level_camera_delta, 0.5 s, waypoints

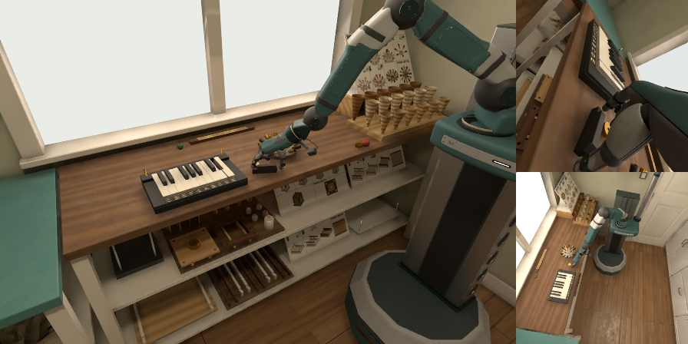R 33 546 902, -17 95 26, -98 -15 -12, 59, tips 15 -4 124, 15 97 126, 6 44 74. Base. Camera 574, 0 54 84, 100 0 0

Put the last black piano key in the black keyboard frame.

R500502500500500500483t500512500i500488500m500500500 B500500500
